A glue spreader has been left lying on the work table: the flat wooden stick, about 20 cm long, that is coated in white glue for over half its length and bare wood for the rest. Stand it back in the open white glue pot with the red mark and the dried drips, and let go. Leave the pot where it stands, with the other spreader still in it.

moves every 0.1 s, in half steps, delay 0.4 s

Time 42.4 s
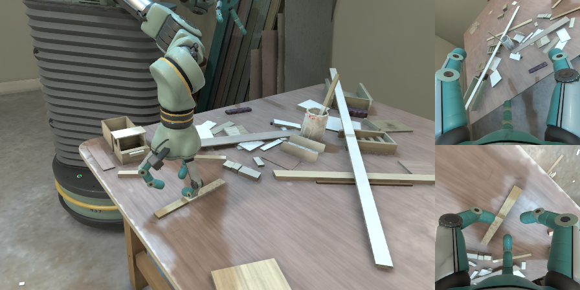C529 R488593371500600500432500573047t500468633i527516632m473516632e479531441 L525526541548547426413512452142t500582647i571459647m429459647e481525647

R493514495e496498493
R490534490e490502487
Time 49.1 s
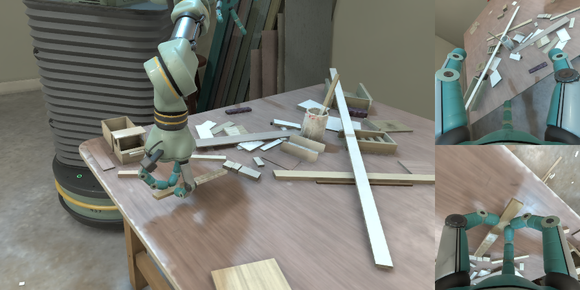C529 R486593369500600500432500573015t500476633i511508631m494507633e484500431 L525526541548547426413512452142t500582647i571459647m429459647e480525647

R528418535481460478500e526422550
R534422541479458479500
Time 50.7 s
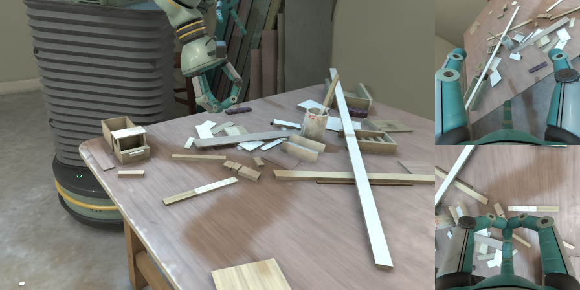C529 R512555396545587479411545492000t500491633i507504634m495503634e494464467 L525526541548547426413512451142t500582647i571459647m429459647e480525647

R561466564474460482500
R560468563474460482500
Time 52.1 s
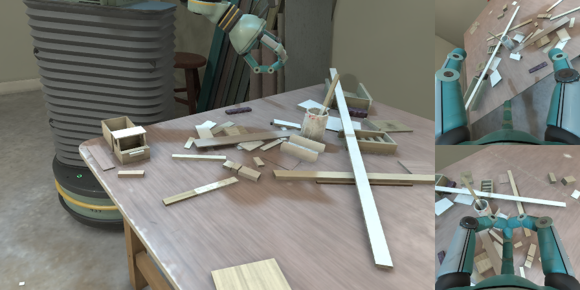C529 R548538432585551492467542415000t500492634i507503634m495503634e495470495 L525526541548547426413511451142t500582647i571459647m429459647e480525647

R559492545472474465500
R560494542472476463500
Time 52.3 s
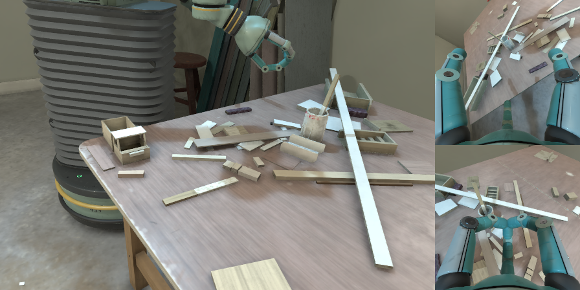C529 R553537437590543497479538410000t500492634i507503634m495503634e496473496 L525526541548547426413511451142t500582647i571459647m429459647e480525647

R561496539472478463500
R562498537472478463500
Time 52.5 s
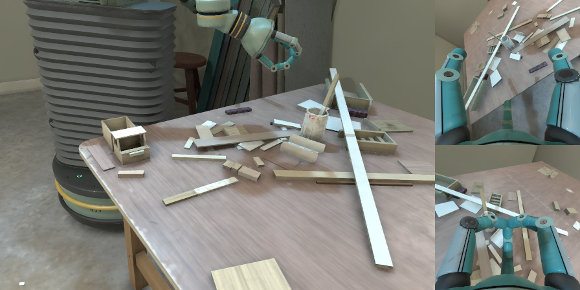C529 R558537441594535501489532406000t500492634i507503634m495503634e496476497 L525526541548547426413511451142t500582647i571459647m429459647e480525647

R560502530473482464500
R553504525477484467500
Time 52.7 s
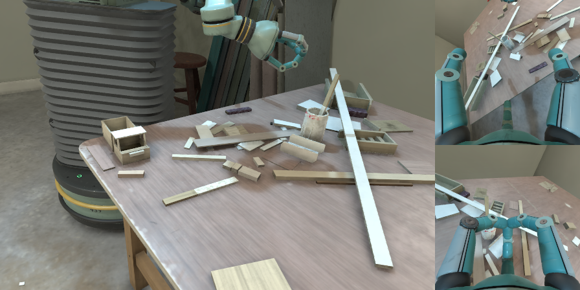C529 R563536444596526506499525403000t500492634i507503634m495503634e497480497 L525526541548547426413511451142t500582647i571459647m429459647e480525647

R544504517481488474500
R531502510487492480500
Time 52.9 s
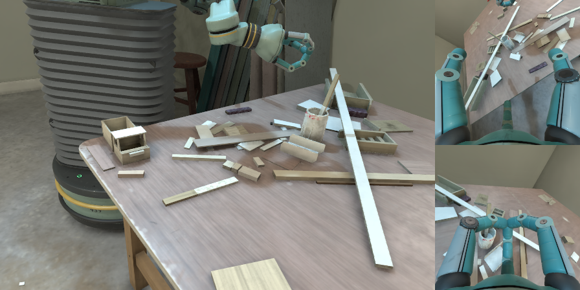C529 R568535448598517510507517402000t500492634i507503634m495503634e497485496 L525526541548547426413511451142t500582647i571459647m429459647e480525647

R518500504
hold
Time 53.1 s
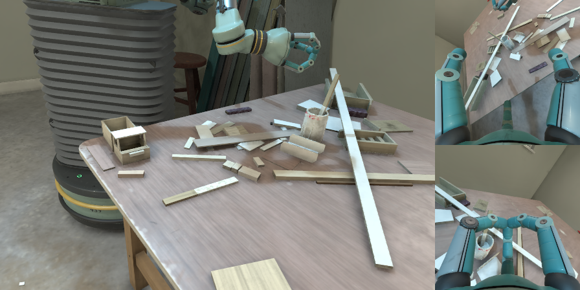C529 R573535451599508515514509401000t500492634i507503634m495503634e498489495 L525526541548547426413511451142t500582647i571459647m429459647e480525647

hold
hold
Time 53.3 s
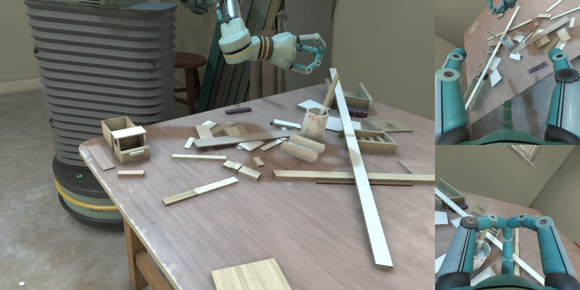C529 R577536452598501518518503402000t500492634i507503634m495503634e498493494 L525526541548547426413511451142t500582647i571459647m429459647e480525647

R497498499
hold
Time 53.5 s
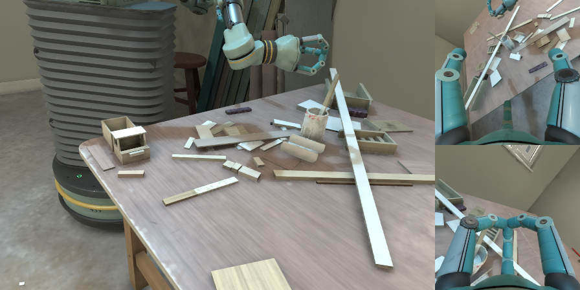C529 R578536453598499519519500402000t500492634i507503634m495503634e498494493 L525526541548547426413511451142t500582647i571459647m429459647e480525647

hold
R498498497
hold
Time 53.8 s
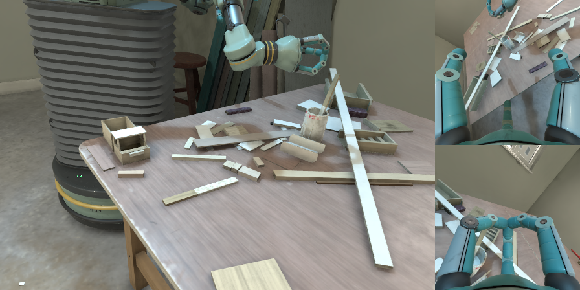C529 R579536453598498519519500402000t500492634i507503634m495503634e498494493 L525526541548547426413511451142t500582647i571459647m429459647e480525647

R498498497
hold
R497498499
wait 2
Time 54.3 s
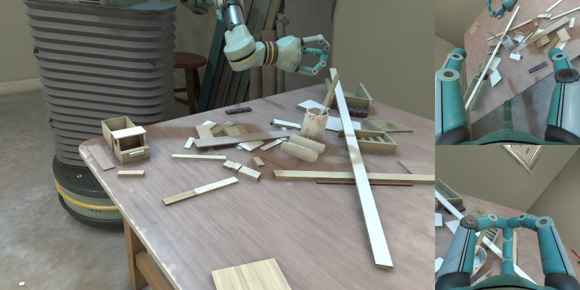C529 R579536453598498519519500402000t500492634i507503634m495503634e498494493 L525526541548547426413511451142t500582647i571459647m429459647e480525647

R490498494503502505500t500501498i496499497m502498497
R479498487508504514500t500490501i507505499m492504499
R469498476515510523500t500481500i517511499m481511499
R460500470520514532500t500479501i520512499m479512500
R455502465523516537500
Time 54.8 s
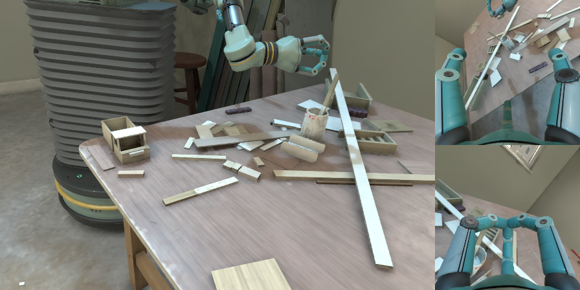C529 R579536453598498519519500402000t500492634i507503634m495503634e498494493 L525526541548547426413511451142t500582647i571459647m429459647e480525647

R452504463524518539500t500493500
R451504461524522539500e497456506
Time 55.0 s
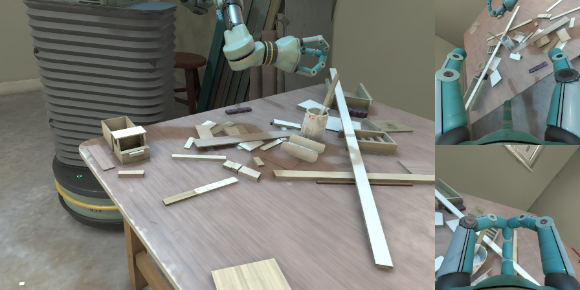C529 R577537451598502518518503402007t500487634i509505633m491505633e498492493 L525526541548547426413511451142t500582647i571459647m429459647e480525647

R451504461523524537500t500499499
R451506461523526537500
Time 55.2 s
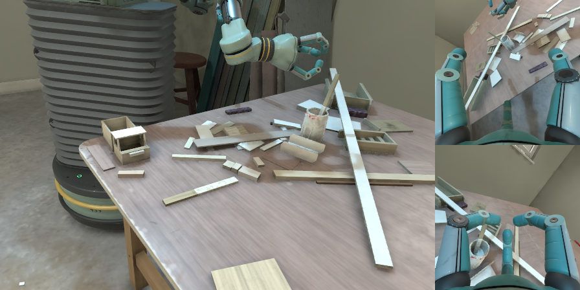C529 R574537449599510514513510401038t500472634i523513633m478513633e498489495 L525526541548547426413511452142t500582647i571459647m429459647e480525647

R451506461524528535500
R451506461524530535500
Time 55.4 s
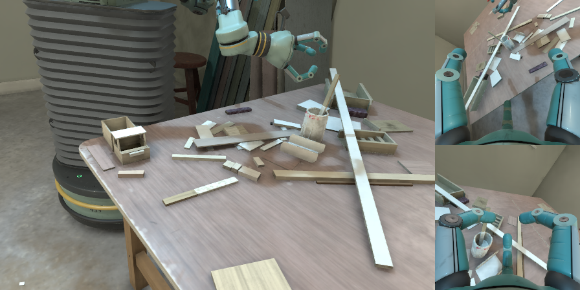C529 R570538446597520510507517402046t500469634i527516633m473515633e497485496 L525526541548547426413511452142t500582647i571459647m429459647e480525647

R451508461523532533500
R451508461522534531500
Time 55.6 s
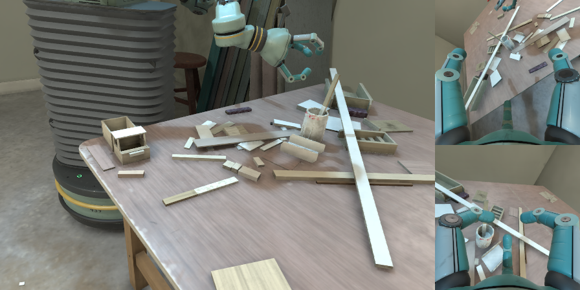C529 R567539443595530505498524403048t500468633i527516633m473516633e497481497 L525526541548547426413511451142t500582647i571459647m429459647e481525647

R450510459521536530500
R450512459520538528500
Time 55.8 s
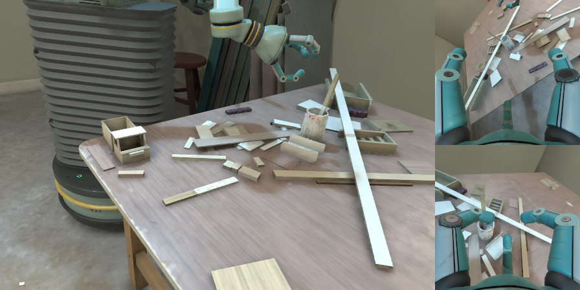C529 R563540439592539500488530405048t500468633i528516633m473516633e496479497 L525526541548547426413511451142t500582647i571459647m429459647e481525647

R449514458522538527500
R447512458521540525500
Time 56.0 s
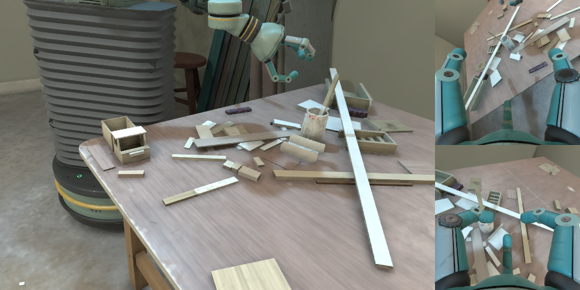C529 R559541436588547495477534409048t500468633i528516633m473516633e496476498 L525526541548547426413511451142t500582647i571459647m429459647e481525647

R446512457520540523500
R443514456518542520500
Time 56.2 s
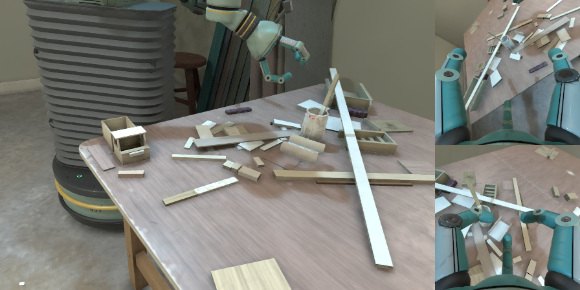C529 R555542433583555490465537414048t500468633i528516633m473516633e495474499 L525526541548547426413511451142t500582647i571459647m429459647e481525647

R442516454519544517500
R441520452518546515500
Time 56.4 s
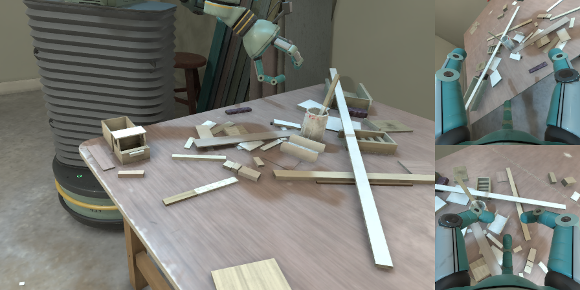C529 R551544429577562485453539420048t500468633i528516633m473516633e495472498 L525526541548547426413511452142t500582647i571459647m429459647e481525647

R440522451518546513500
R440524451517546511500
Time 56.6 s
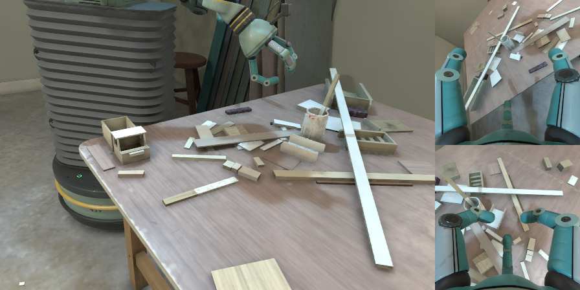C529 R547545426571567480442539428048t500468633i528516633m473516633e495471498 L525526541548547426413511452142t500582647i571459647m429459647e481525647

R438524450518548508500
R437526448519548505500
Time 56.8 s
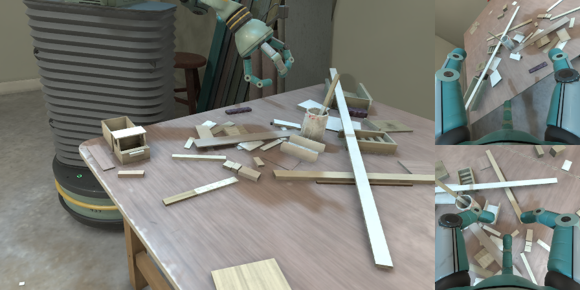C529 R542546422565572475432540438048t500468633i528516633m473516633e495469497 L525526541548547426413511452142t500582647i571459647m429459647e481525647

R435528449518548504500
R434530447519548501500
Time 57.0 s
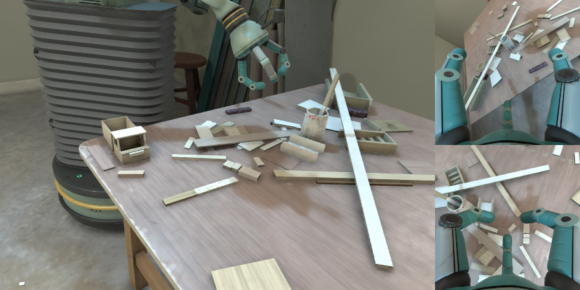C529 R537548418559575471424540449048t500468633i528516633m473516633e495469495 L525526541548547426413511452142t500582647i571459647m429459647e481525647

R434534447518548499500
R435536445520546498500
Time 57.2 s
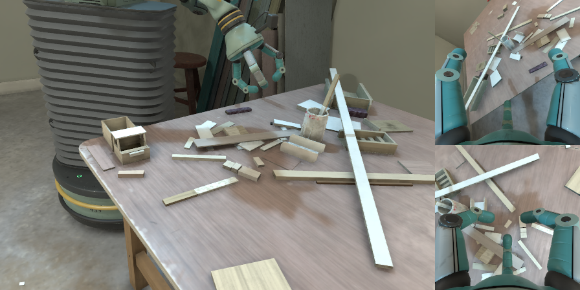C529 R532551414553578467417540462048t500468633i528516633m473516633e495468492 L525526541548547426413511452142t500582647i571459647m429459647e481525647

R435538445520546498500
R436540446522544499500
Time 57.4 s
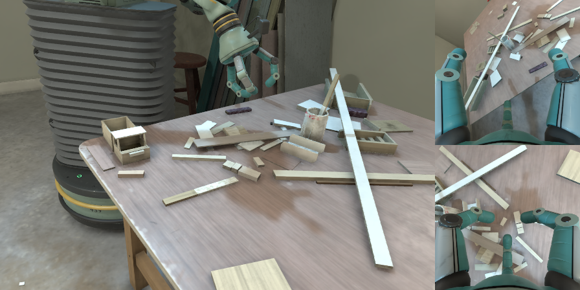C529 R527553409548580464412541476048t500468633i528516633m473516633e495467488 L525526541548547426413511452142t500582647i571459647m429459647e481525647

R437540448524544498500
R438542450527544499500
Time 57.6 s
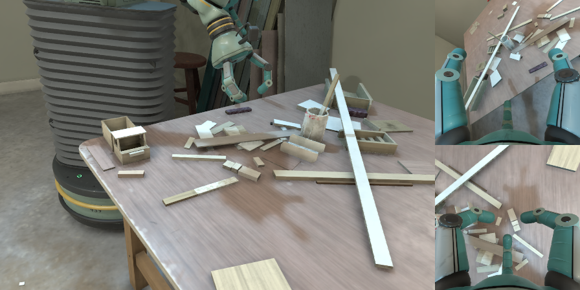C529 R522556405543582463410543490048t500468633i528516633m473516633e496467483 L525526541548547426413511452142t500582647i571459647m429459647e481525647

R438544450527544499500
R443544452528544501500
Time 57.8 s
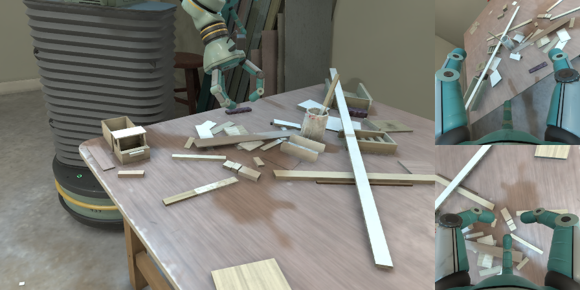C529 R517559400539584462410543504048t500468633i528516633m473516633e496467477 L525526541548547426413511452142t500582647i571459647m429459647e481525647

R446546452527542503500e482518409
R451548457528540505500e482524418
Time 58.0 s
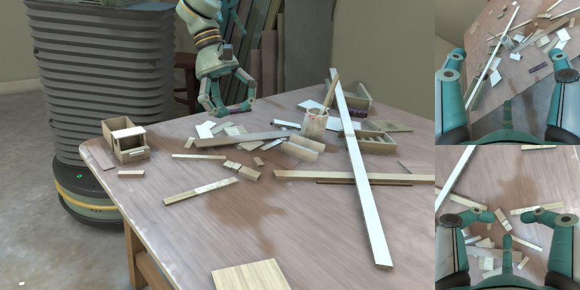C529 R512563396534586463411543518048t500468633i528516633m473516633e495466469 L525526541548547426413511452142t500582647i571459647m429459647e481525647

R452550458530540509500e485542424
R454552462530540509500e489556435
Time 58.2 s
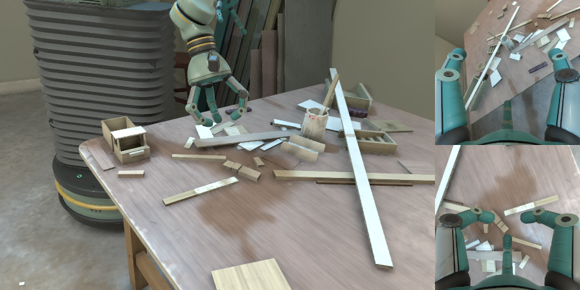C529 R507567392530589466414541532048t500468633i528516633m473516633e493466461 L525526541548547426413512452142t500582647i571459647m429459647e481525647

R457552464531540510500e488562438
R459556468530538513500
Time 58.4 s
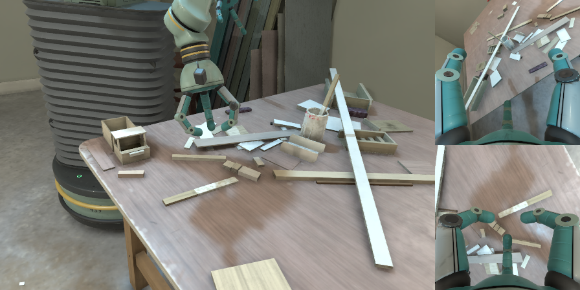C529 R503571388526592470419537545048t500468633i528516633m473516633e492467454 L525526541548547426413512452142t500582647i571459647m429459647e481525647

R465556469531538515500
R469554474528536517500
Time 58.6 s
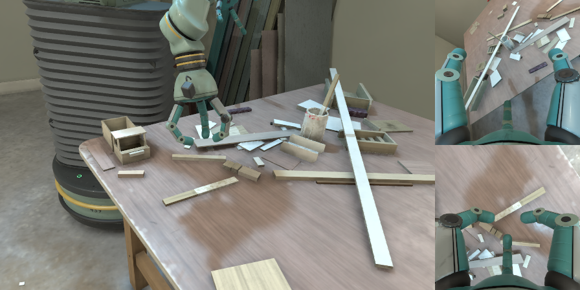C529 R499575385521595475423531556048t500468633i528516633m473516633e491471448 L525526541548547426413512452142t500582647i571459647m429459647e481525647

R475550480525534516500
R482540485518528513500
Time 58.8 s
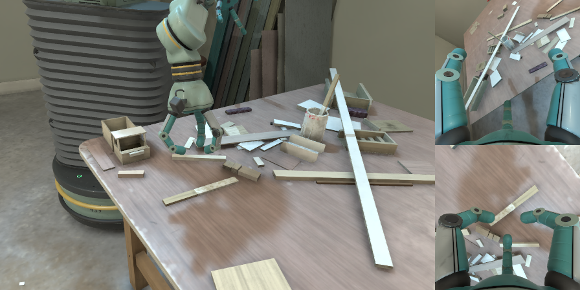C529 R496580382515597482429524567048t500468633i528516633m473516633e490476444 L525526541548547426413512452142t500582647i571459647m429459647e480525647

R487530489515520510500
R493518495508512507500
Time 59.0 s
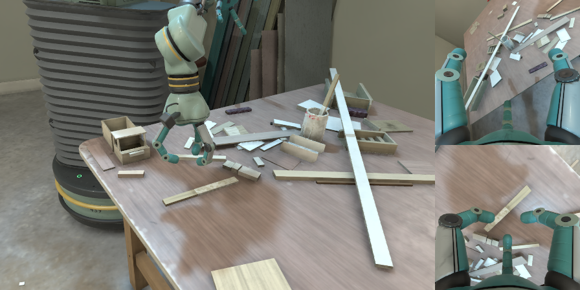C529 R493585380510599489436515575048t500468633i528516633m473516633e488481438 L525526541548547426413512452142t500582647i571459647m429459647e480525647

hold
hold
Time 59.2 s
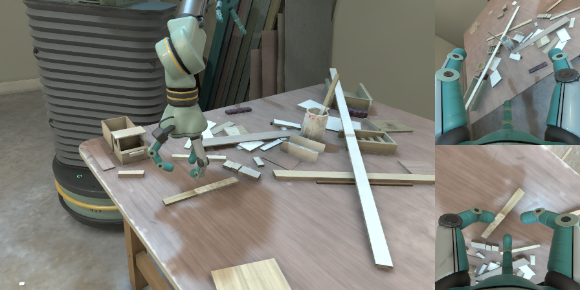C529 R491589378504600495442506581048t500468633i528516633m473516633e487486435 L525526541548547426413512452142t500582647i571459647m429459647e480525647

hold
hold
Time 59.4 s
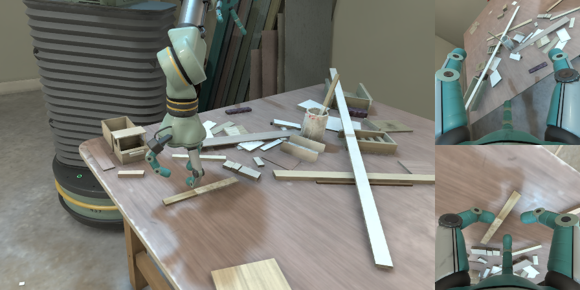C529 R490592377501600499447502585048t500468633i528516633m473516633e486489433 L525526541548547426413512452142t500582647i571459647m429459647e480525647

hold
R498498501
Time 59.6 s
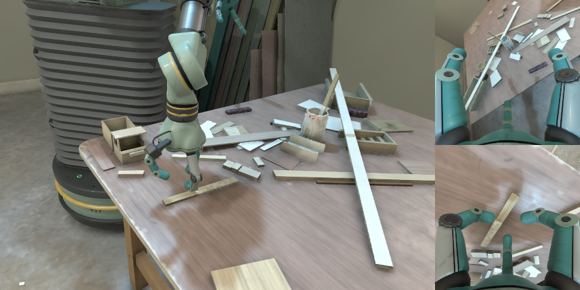C529 R490593377500600500448500585048t500468633i528516633m473516633e485490433 L525526541548547426413512452142t500582647i571459647m429459647e480525647

R499496503
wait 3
R499500503e503512505
R499514503502502499500e503532505
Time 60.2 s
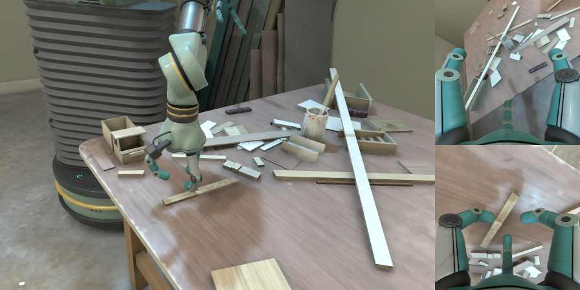C529 R490593377500600500448500586048t500468633i528516633m473516633e486490433 L525526541548547426413512452142t500582647i571459647m429459647e480525647

R499532503e503550510
R500546500
R501552502
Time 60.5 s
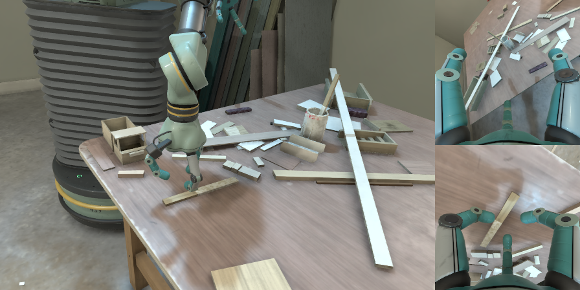C529 R490592377500600500448500586048t500468633i528516633m473516633e486490433 L525526541548547426413512452142t500582647i571459647m429459647e480525647

R500546500
R500536500
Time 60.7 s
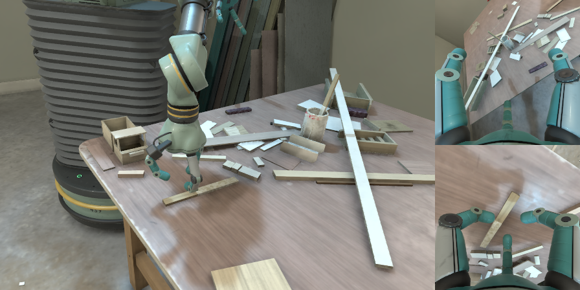C529 R490594378500600500449500586048t500468633i528516633m473516633e486493434 L525526541548547426413512452142t500582647i571459647m429459647e480525647

R498526501
R498518501
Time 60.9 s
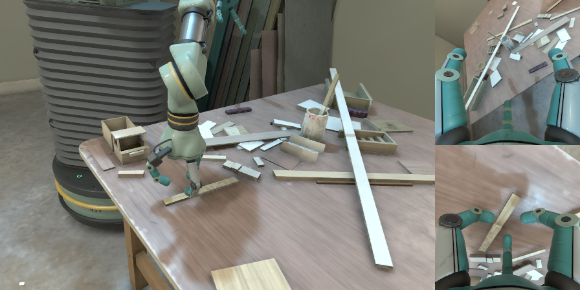C529 R490599378500600501449499586048t500468633i528516633m473516633e486498434 L525526541548547426413512452142t500582647i571459647m429459647e480525647

R498510501
hold
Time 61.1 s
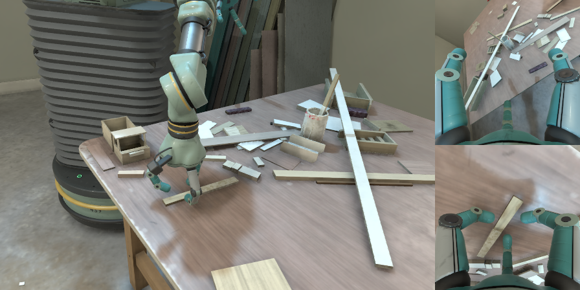C529 R491603378500600501449499586048t500468633i528516633m473516633e485501434 L525526541548547426413512452142t500582647i571459647m429459647e481525647

hold
hold
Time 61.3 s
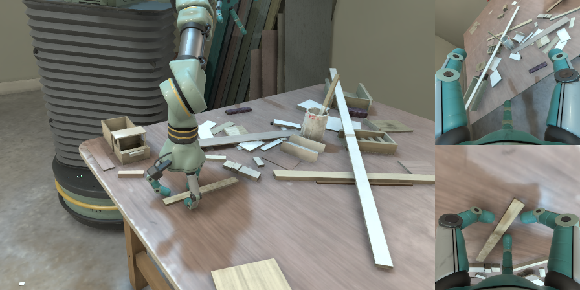C529 R490605377500600501449499586048t500468633i528516633m473516633e485503433 L525526541548547426413512452142t500582647i571459647m429459647e481525647

Rt500503500i497498500m504498500
Rt500504500i496497500
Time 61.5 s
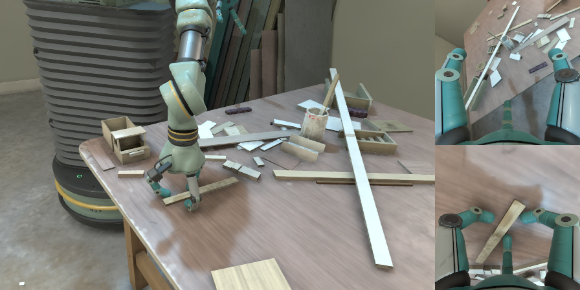C529 R491605377500600501449500586048t500468633i528516632m473516633e485503433 L525526541548547426413512452142t500582647i571459647m429459647e481525647

Rm504498500
Rt500504500i496498500m504498500
Rt500506500i496498500m504498500
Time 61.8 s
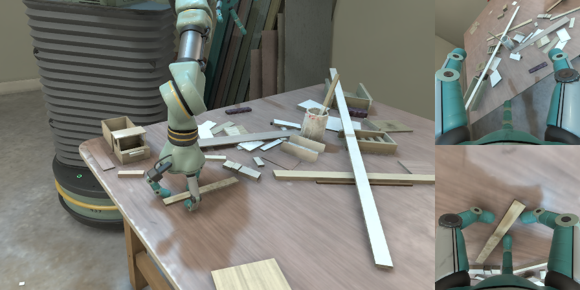C529 R491605377500600501449500586047t500469633i527516632m473515633e484503433 L525526541548547426413512452142t500582647i571459647m429459647e481525647

Ri496498500m504498500
Ri496498500m504498500
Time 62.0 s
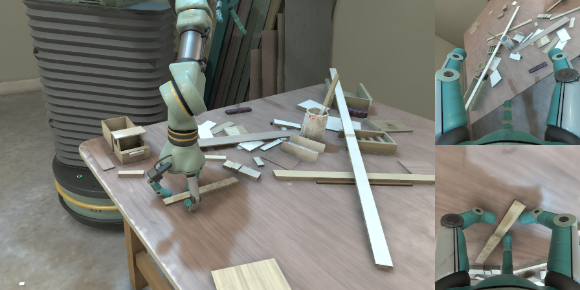C529 R491605377500600501449500586040t500472633i524514632m476514632e484503433 L525526541548547426413512452142t500582647i571459647m429459647e481525647

Rt500502500i496498500m504497500
Rt500503500m504497500
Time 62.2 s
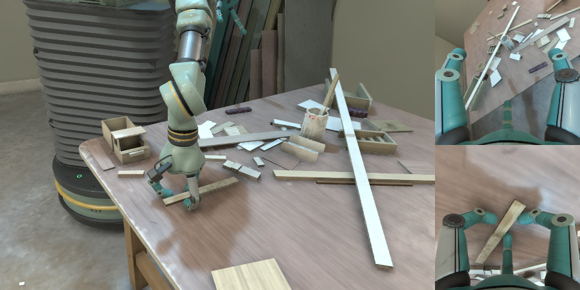C529 R491605377500600500449500586035t500474632i522513632m478513632e484503433 L525526541548547426413512452142t500582647i571459647m429459647e481525647

Rt500498500i496498500m504497500
Ri496498500m504497500
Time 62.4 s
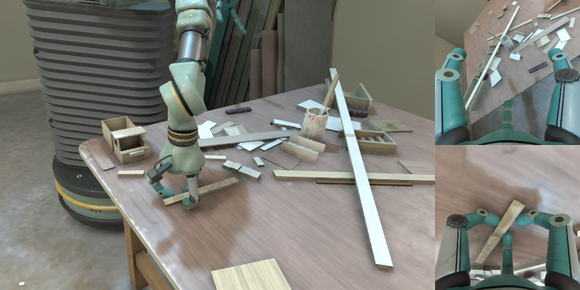C529 R491605377500600500449500586030t500477632i520512632m480512632e484503433 L525526541548547426413512452142t500582647i571459647m429459647e481525647

Ri501500500m504497500
Rm504497500
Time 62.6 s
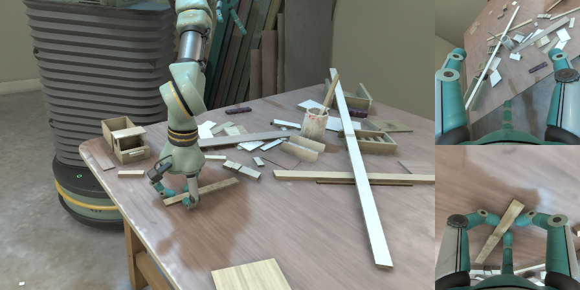C529 R491605377500600500449500586026t500478632i518511632m483511632e484503433 L525526541548547426413512452142t500582647i571459647m429459647e481525647

Rm504497500
Rm504497500
